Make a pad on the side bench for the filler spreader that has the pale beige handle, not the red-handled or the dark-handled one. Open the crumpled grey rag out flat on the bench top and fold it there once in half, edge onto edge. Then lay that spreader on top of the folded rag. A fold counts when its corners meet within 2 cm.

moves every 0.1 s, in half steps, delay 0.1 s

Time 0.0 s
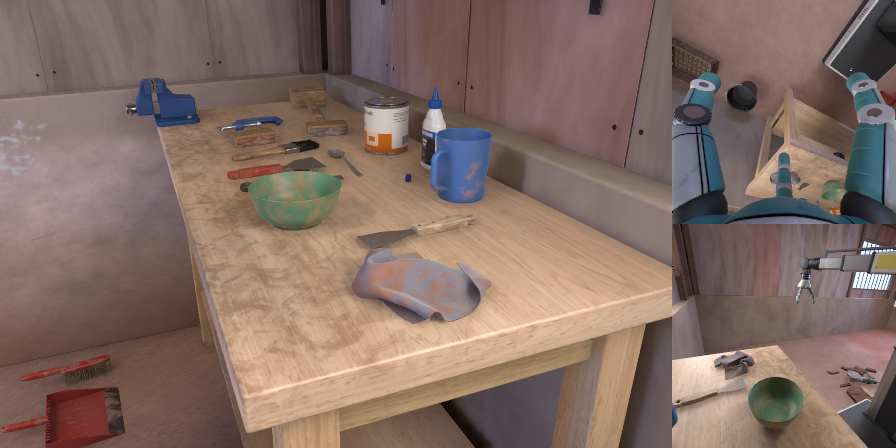C523 R428534294500600500466500594142t500418647i571541647m429541647e408473311

hold
R512500514500504500500t500504500i497498500m503498500
R533500534500508500500t500507500i494497500m506497500
R554500555498512501500t500510500i492495500m508495500
R566500568498516501500t500510500i491495500m509495500
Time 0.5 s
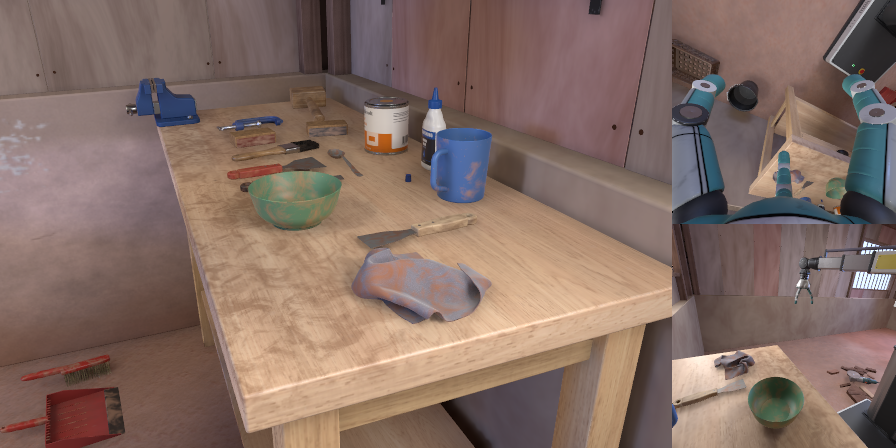C523 R434534301500600500471500596133t500426647i564537647m436537647e414473317

R573500576498518501500t500508500i491495500m509495500
R577500579500520500500t500506500i491495500m509495500
R577500579500520500500t500505500i491495500m509495500
R576500577497518499500t500506500i491495500m509495500
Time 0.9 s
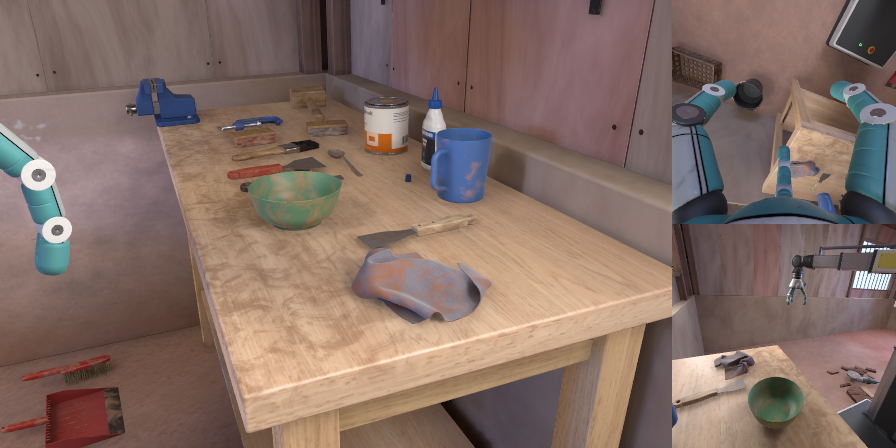C523 R450534317499600499485501599109t500435647i553531647m447531647e428473331

R576500577497518499500t500507500i491495500m509495500
R577500579500518500500t500508500i491494500m509494500
R577500579500518500500t500508500i490494500m509494500
R576500577500518500500t500508500i490494500m510494500
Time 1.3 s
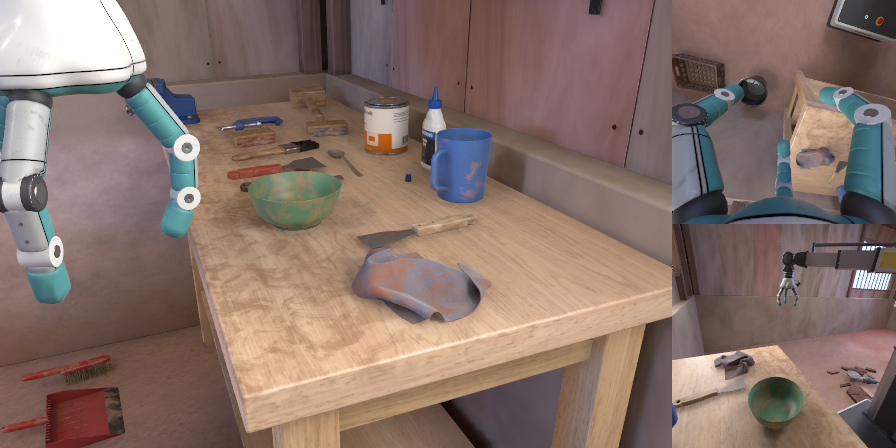C523 R466534334498600497498503600086t500445647i542524647m458524647e443473345

R576500577499520498500t500508500i490494500m510495500
R576500577499520498500t500508500i490494500m510494500
R577500579500518500500t500508500i490494500m510494500
R575500580500518500500t500509499i495497499m505497499
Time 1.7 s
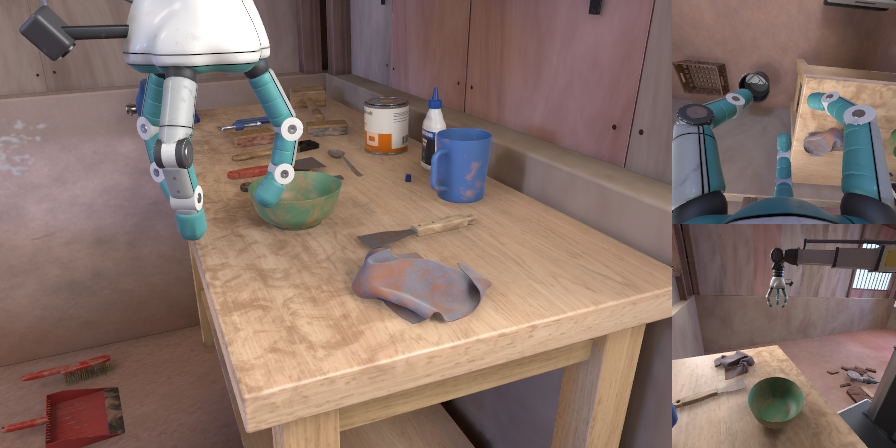C523 R482534350498600497512504599061t500455647i530517647m469517647e459473359

R576500577497518499500t500510500i496498500m505498500
R576500577497518499500t500511500i498499500m503499500
R576500577500518500500t500503500i495497499m505497499
R576500577500520500500t500513496i482490493m518489493
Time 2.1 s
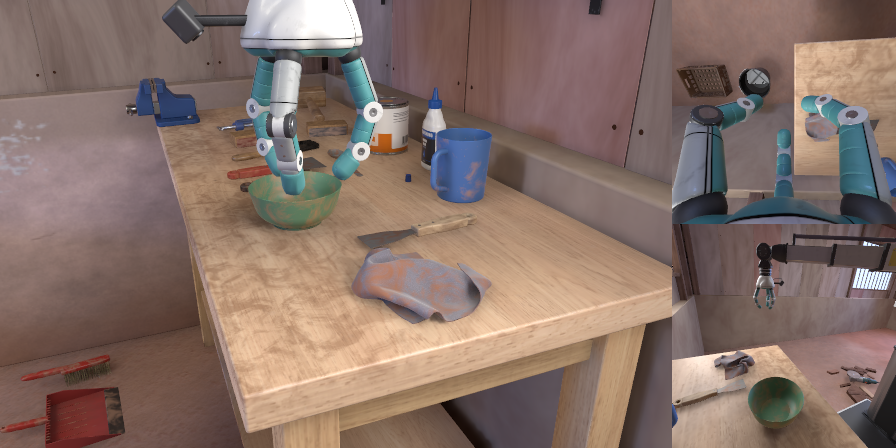C523 R498534367497600495525505597046t500466647i526515647m474515647e475473374

R576500577499520498500t500503500i500501500m499500500
R575500580497518499500t500505499i497499499m503499499
R574500578497518499500t500498502i509505503m491505503
R576500577499518498500
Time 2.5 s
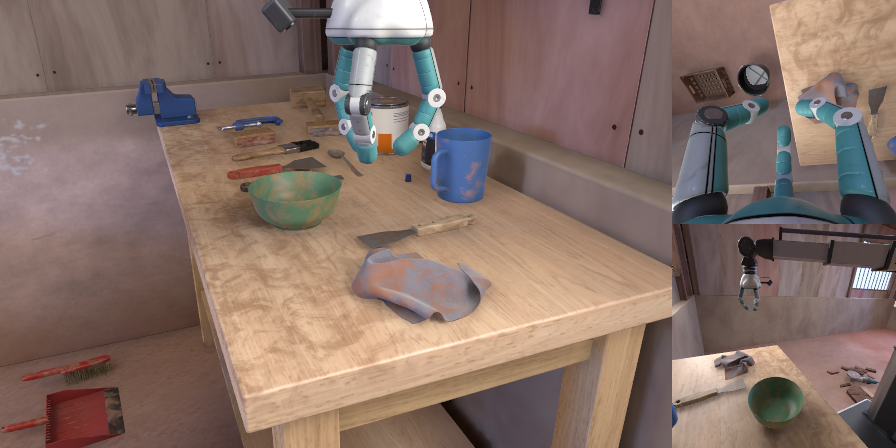C523 R514534383497600494539507592035t500472646i521512645m479512645e491473389

R565500567500516500500t500498501
R549500550500512500500
R527500528
hold
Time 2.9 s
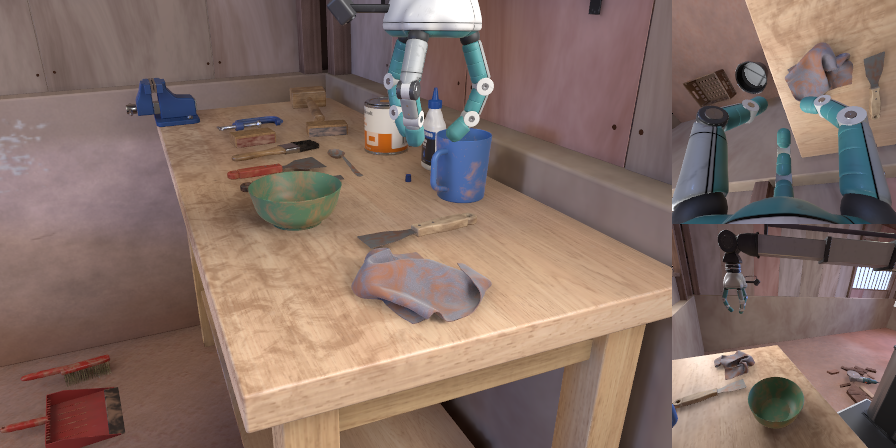C523 R525534395496600494547507588043t500470647i526515647m474515647e502473399

R501500502
hold
R500500500500502500500
R500504500
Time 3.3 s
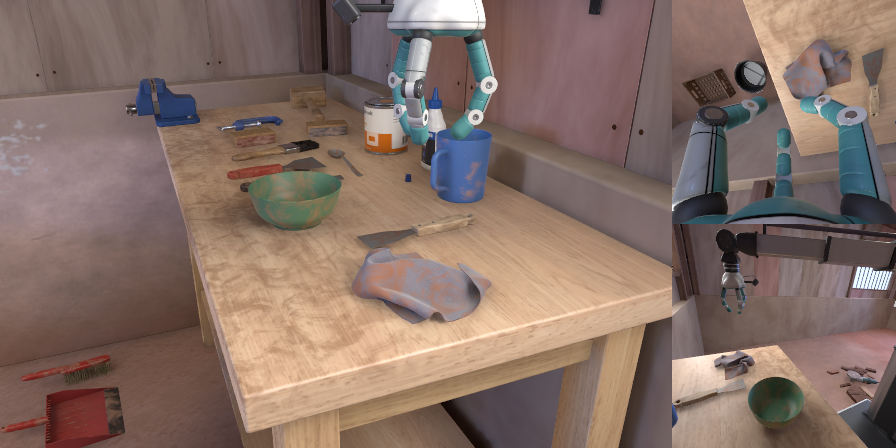C523 R525534395497600494547507588043t500470647i526515647m474515647e502473399

R500512500500500500500e500512500
R500524500e500524500
R500536500e499536498
R500546500e499542498
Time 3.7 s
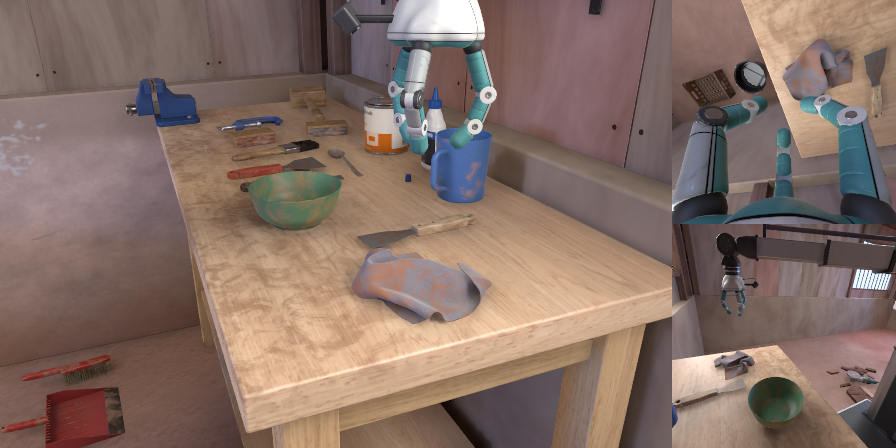C523 R525539395497600494547507588043t500470647i526515647m474515647e502477399

R500556500e499546498
R500558500e499546498
R499558498e499546498
R500558500e499544498
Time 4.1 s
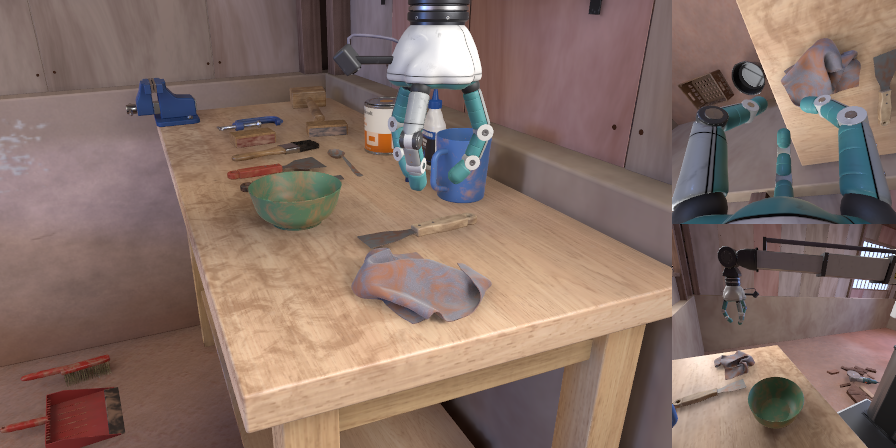C523 R525549395497600494547507588043t500470647i526515647m474515647e501487399

R500560500e500544500
R500558500e500544500
R500556500e500544500
R500558500e500544500
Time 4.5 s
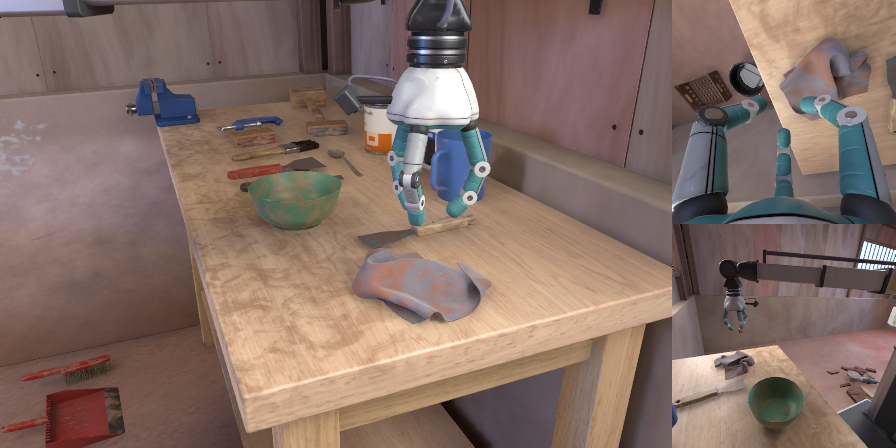C523 R525559395497600494547507588043t500470647i526515647m474515647e501497399

R500558500e500544500
R500558500e500544500
R500558500e500544500
R500556500e500544500
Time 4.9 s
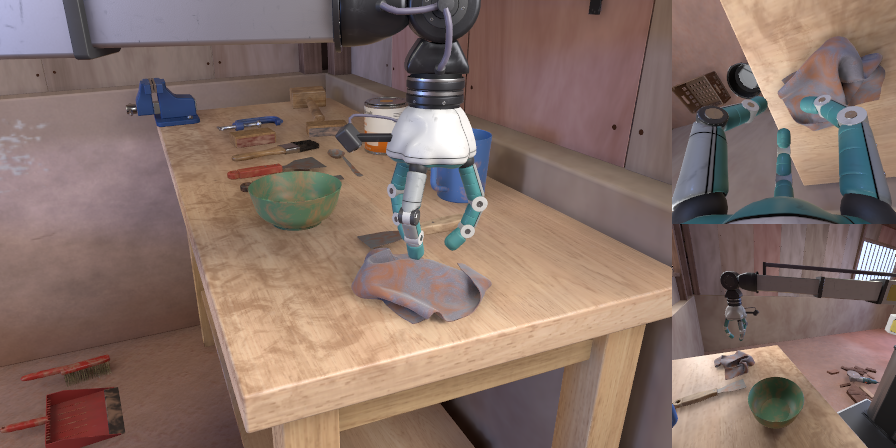C523 R525569395497600494547507588043t500470647i526515647m474515647e501507399

R500556500e500544500
R500550500e500544500
R500540500e501540502
R500524500e501524502
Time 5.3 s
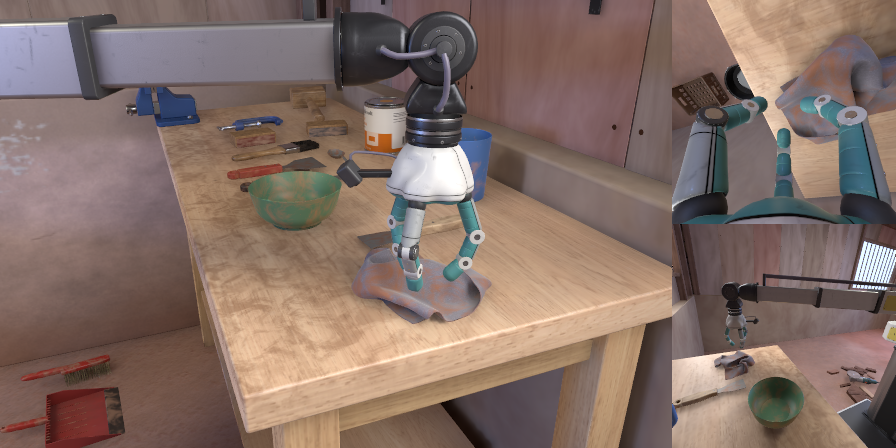C523 R525578395497600494547507588043t500470647i526515647m474515647e502517399

hold
R500498500
hold
hold
hold
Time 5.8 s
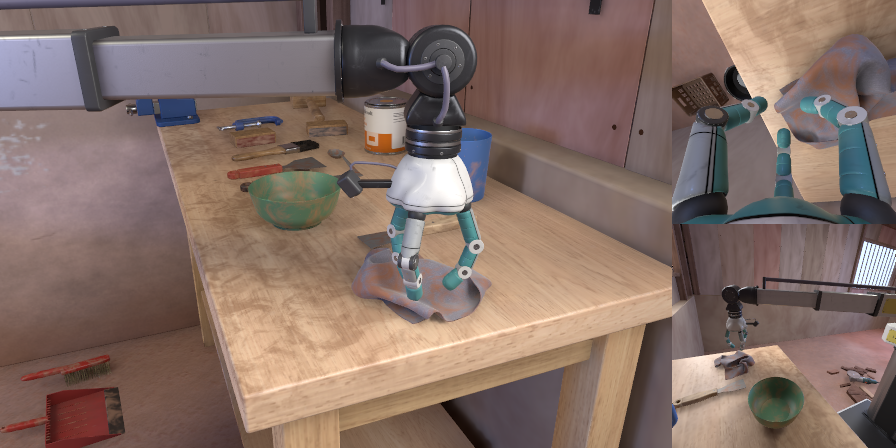C523 R525579395497600494547507588043t500470647i526515647m474515647e502518399

R500508500e500508500
R500522500e500522500
R500534500e500534500
R500536500e500536500
R500526500e500526500
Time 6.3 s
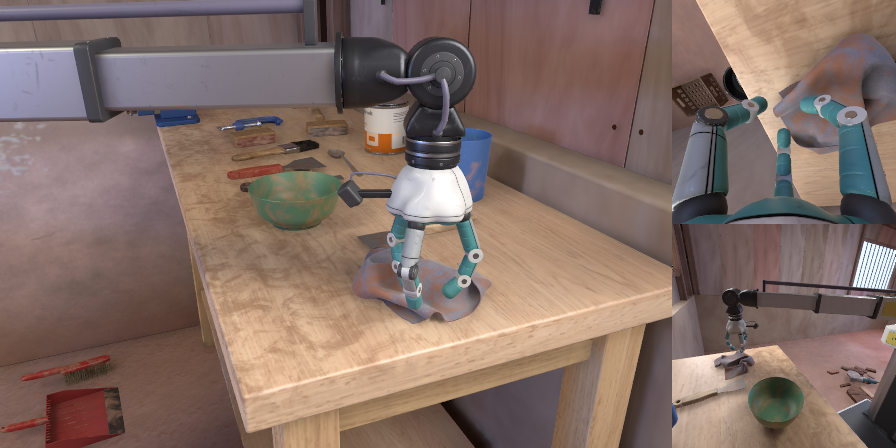C523 R525584395497600494547507588043t500470647i526515647m474515647e502524399

hold
hold
hold
hold
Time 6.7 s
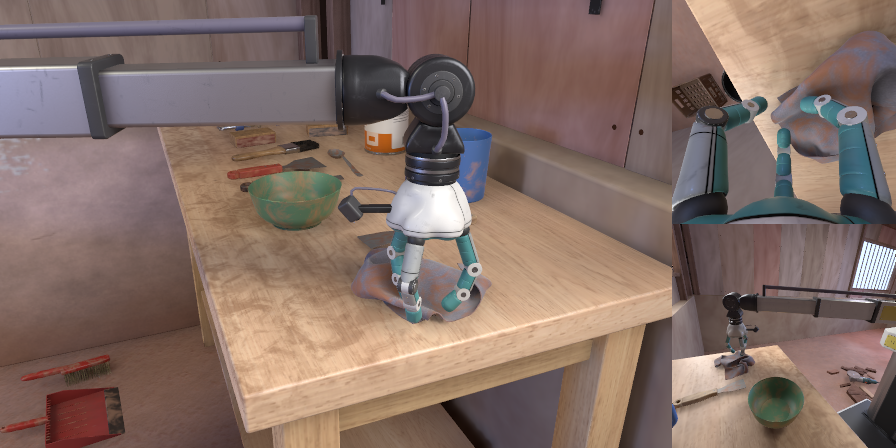C523 R525586395497600494547507588043t500470647i526515647m474515647e502525399

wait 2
R500502500
R500504500
R500506500
R500506500
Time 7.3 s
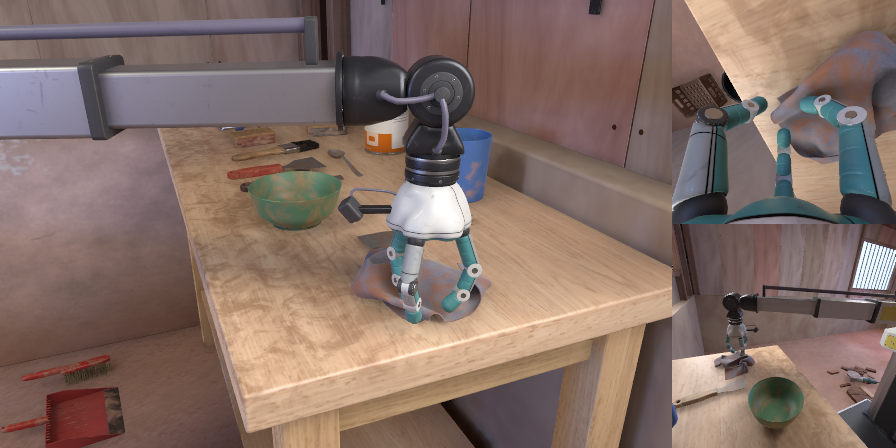C523 R525587395497600494547507588043t500470647i526515647m474515647e502526399

R500508500
R500508500
R500508500
R500508500
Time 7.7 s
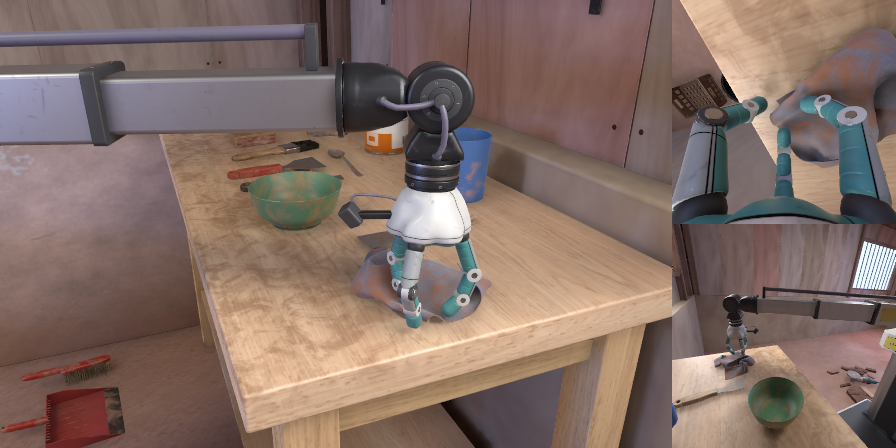C523 R525589395497600494547507588043t500470647i526515647m474515647e502528399

R500510500
R500510500
R500500500e500500500
hold
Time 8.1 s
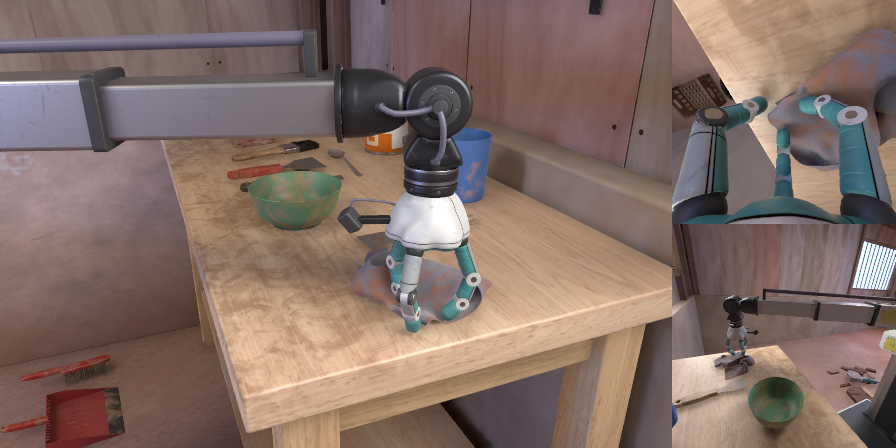C523 R525590395497600494547507588043t500470647i525514646m474514646e502529399

Rm500502501
hold
Ri501501501
Rt500501500m500501500
Rt500505500i497498500m503498500
Ri496498500m504498500
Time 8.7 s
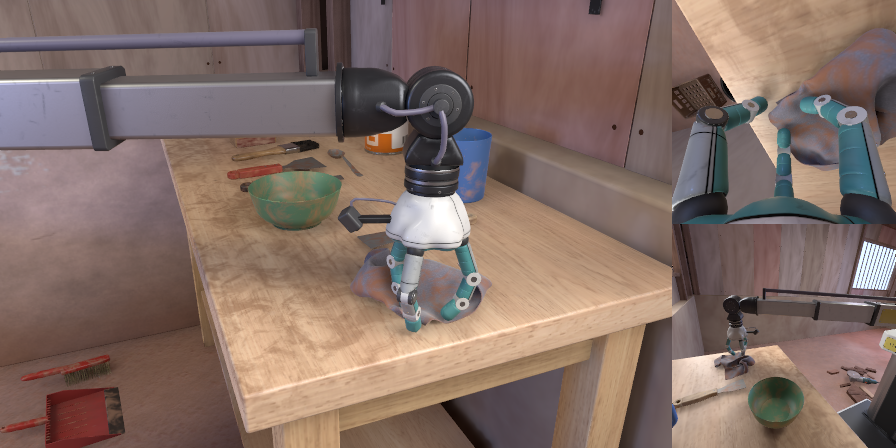C523 R525590395497600494547507588041t500472647i525515646m475514646e502529399

Rt500505500i496498500m504498500
Rt500505500i496498500m504498500
Rt500505500i497498500m504498500
Rt500505500i497498500m504498500
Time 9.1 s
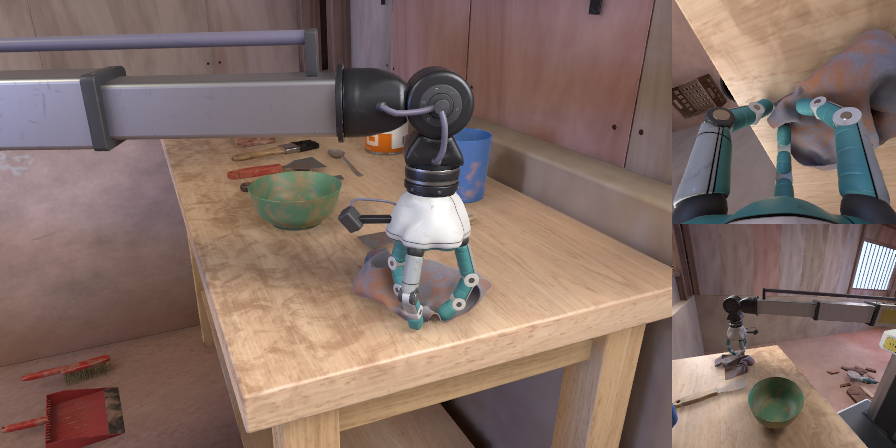C523 R525590395497600494547507588030t500478647i521512646m480512646e502529399

Rt500505500i497498500m504498500
Rt500505500i497498501m504498500
Rt500505500i497498501m504498500
Rt500505500i496498500m504498500
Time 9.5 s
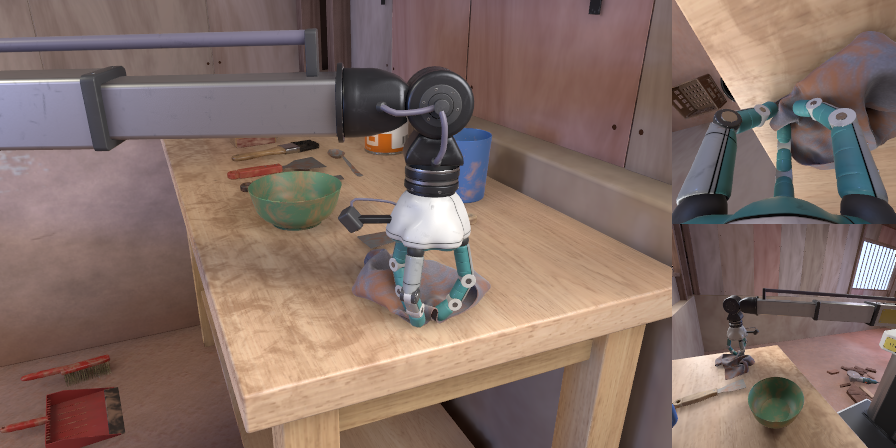C523 R525590395497600494547507588019t500485647i517509647m484509646e502529399

Rt500505500i495498500m504497500
Rt500505500i495498500m504497500
Rt500505500i496498500m504497500
Rt500506500i496498500m504498500
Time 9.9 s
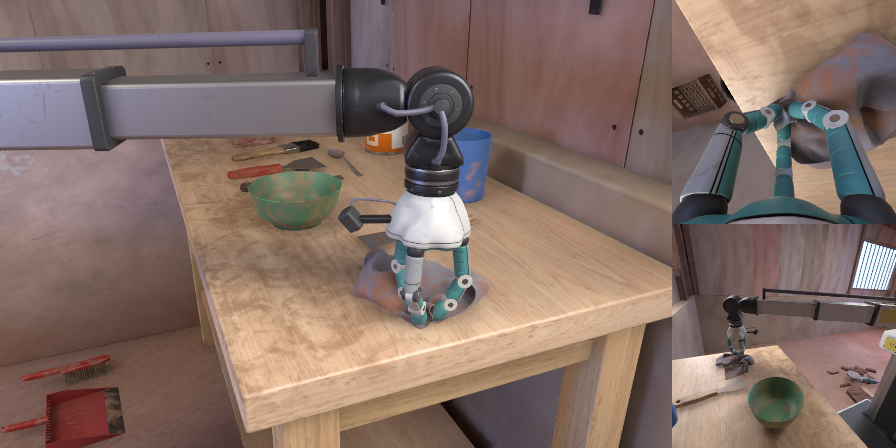C523 R525590395497600494547507588008t500491647i512507647m488506647e502529399

Rt500506500i496498500m505498500
Rt500506499i496497500m505497500
Rt500506499i495497500m506496499
Rt500503498i495497499m502499498
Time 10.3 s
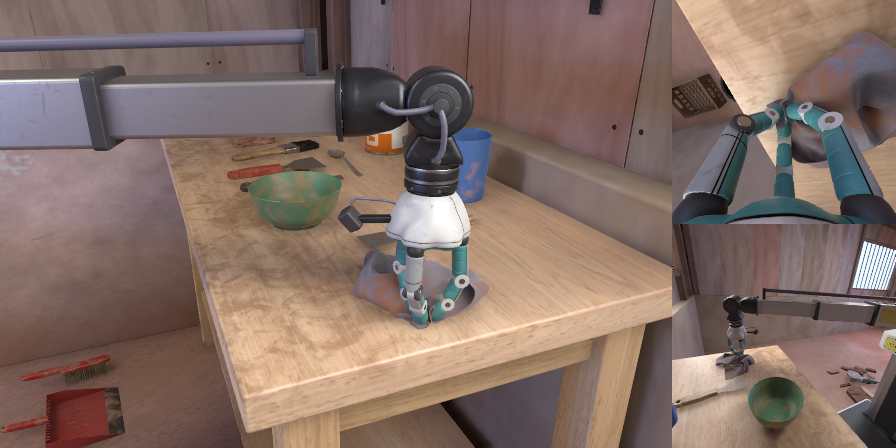C523 R525590395497600494547507588004t500493649i509506648m490506648e502528399

Rt500506497i497498498m505497497
Rt500509495i493495495m509494495
Rt500512495i490494494m513492494
hold
hold
Rt500511494
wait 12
R501498502490500506500
R501494502478500510500
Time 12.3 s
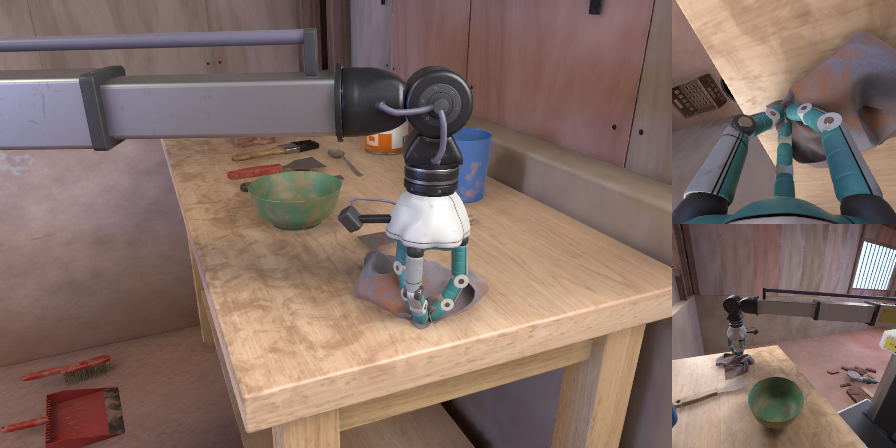C523 R525590395497600493547508588003t500494648i509506647m491507648e502529400

R502488503469500515500
R501480502464500518500
R501474502461500517500
R498468501461500517500
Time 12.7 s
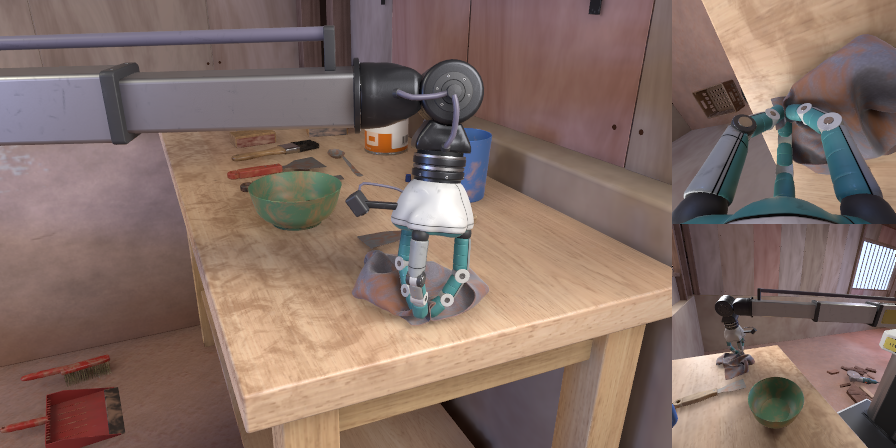C523 R525587394486595471545532583002t500494648i509506647m491507648e509528413

R496460498460500518500
R492456491461500520500
R479454471464500518500
R463458450471500514500
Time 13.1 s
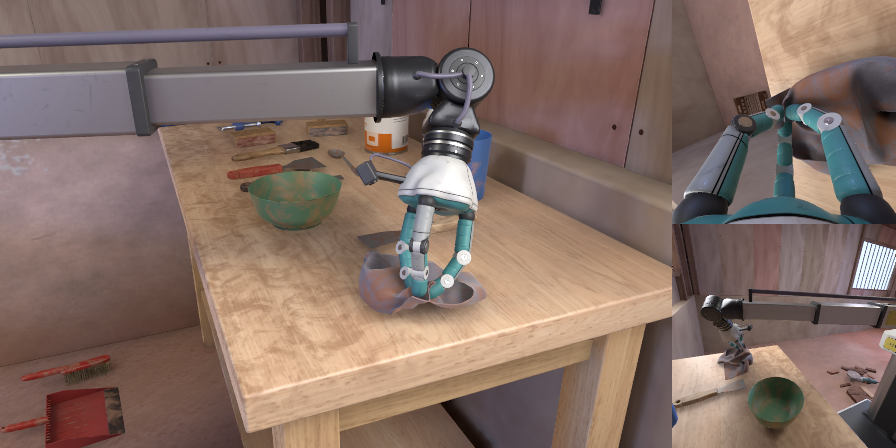C523 R523578392474580446539560570002t500494648i508506647m491507648e513529423

R451474434
R447496427500500500500
R452522431517500493500
R461540444527500487500
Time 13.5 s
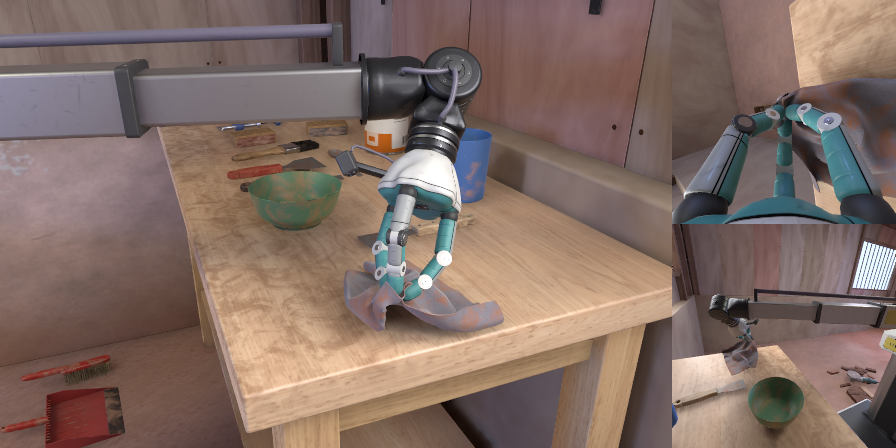C523 R513575378472575441537566566002t500494648i508506647m491507648e503528411

R474538462527500487500
R485528478522500490500
R496514493
R499504498503500498500
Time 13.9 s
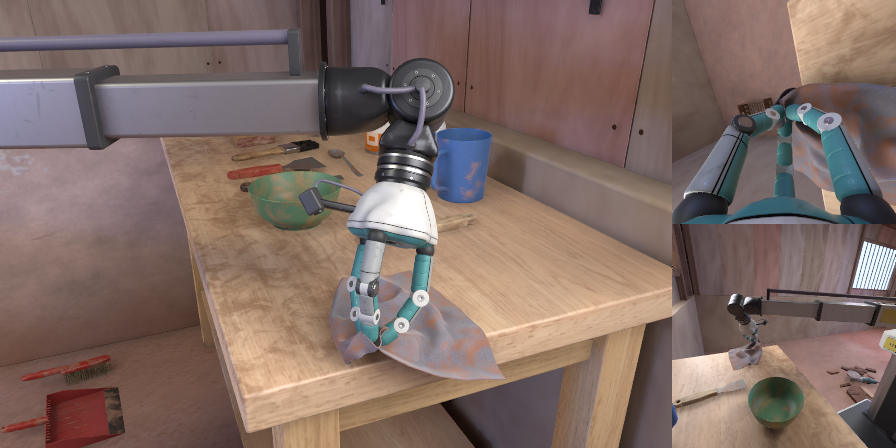C523 R508582371478587455541550576002t500494648i508506647m491507648e496528399

hold
hold
hold
hold
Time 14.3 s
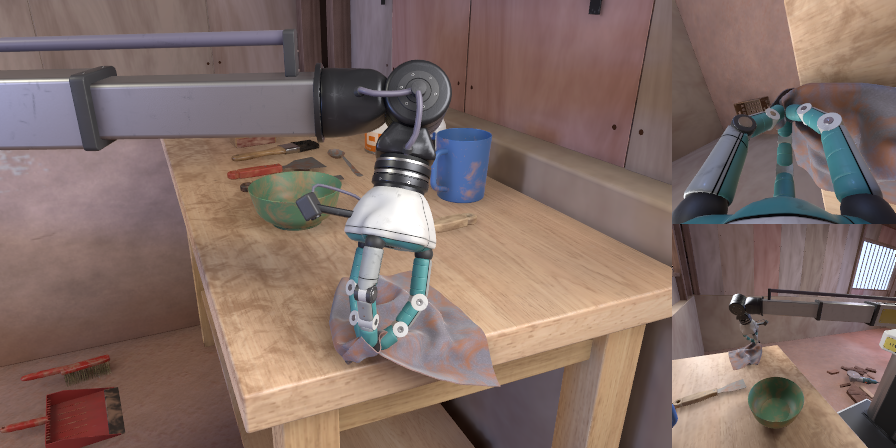C523 R508582371479587455542549576002t500494648i508506647m491507648e496528399

hold
hold
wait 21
R480502502502502503500
R462502506506502506500
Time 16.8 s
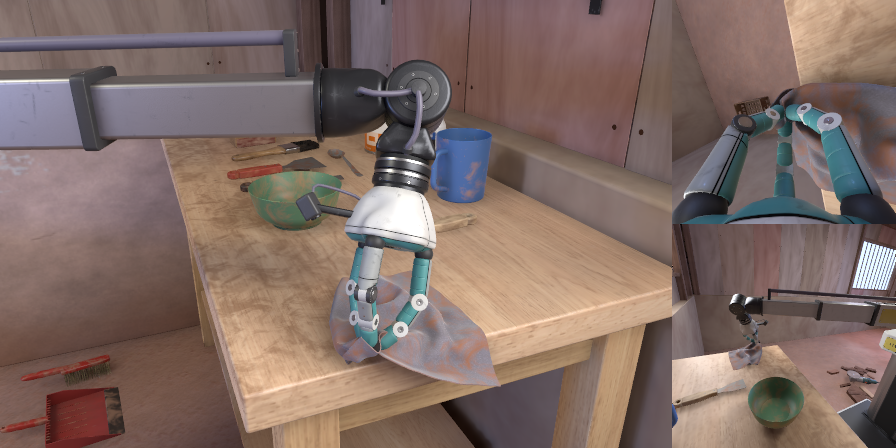C523 R507582372478587456542549576002t500494648i508506647m491507648e495529399

R445504508510502506500
R439508509514502504500
R447510507514502501500
R464510505512502498500
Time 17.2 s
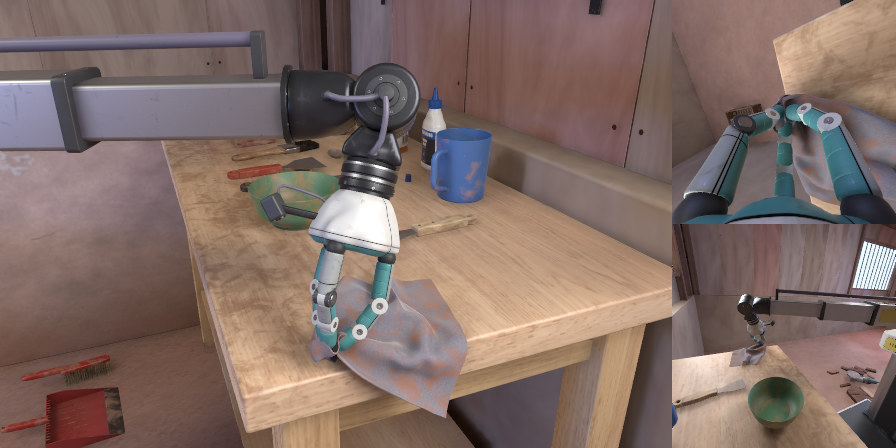C523 R495584373475590464541544580002t500494648i508506647m491507648e485528397

R483506503
R494502501
hold
hold
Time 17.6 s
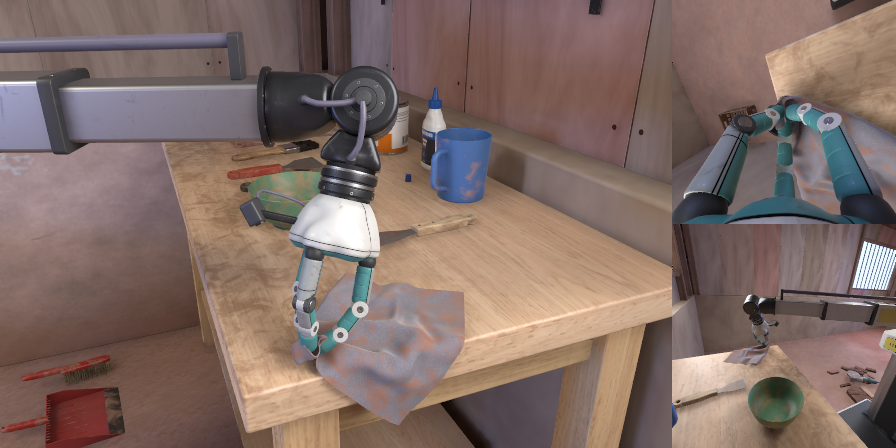C523 R493584374476591466542541581002t500494648i508506647m491507648e482528396

hold
hold
hold
hold
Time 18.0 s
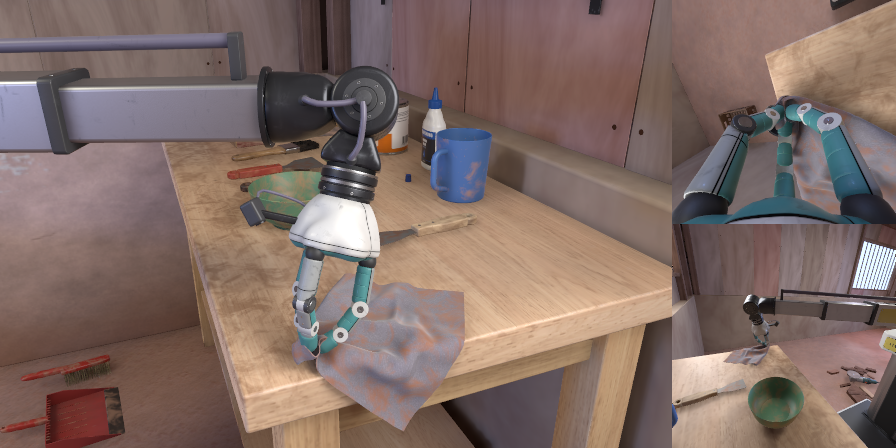C523 R493584374476591466542541581002t500494648i508506647m491507648e483528396

hold
hold
hold
hold
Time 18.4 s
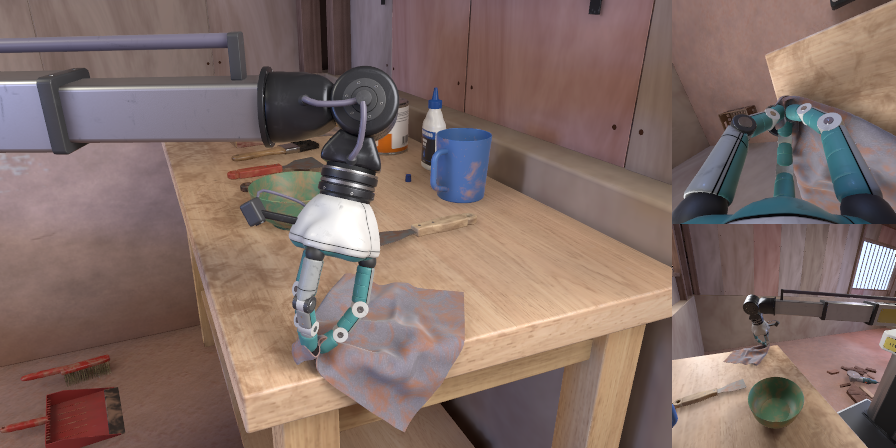C523 R493584374476591466542541581002t500494648i508506647m491507648e483528396

hold
Rm511492493
Rt500505496i495496496m506495495
Rt500492498i505502499m496501498
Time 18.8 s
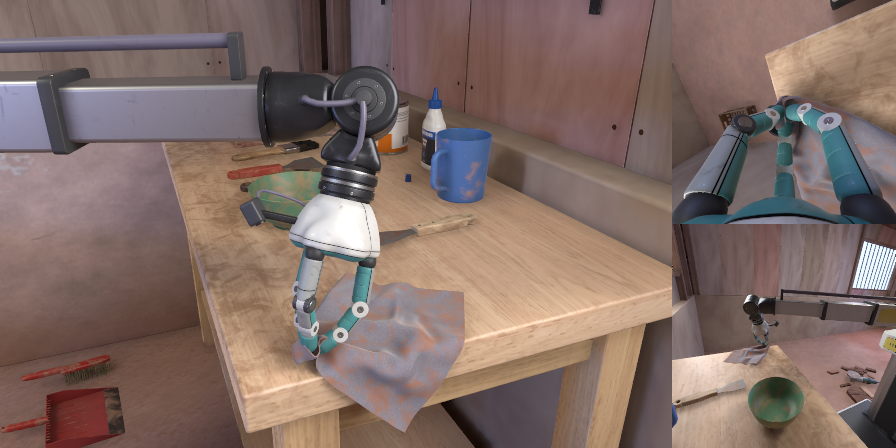C523 R493584374476591466542541581003t500493648i508506647m491507648e483528396

Rt500482499i513506500m488505499
Rt500481500i514508501m486507500
Rt500488500i510506501
Rm495503500
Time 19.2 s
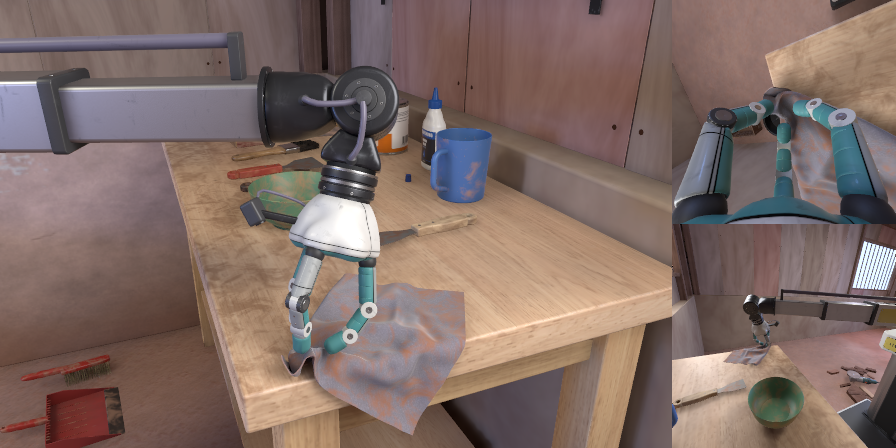C523 R493584374476591466542541581033t500475647i521512647m479512647e483528396

hold
hold
hold
hold
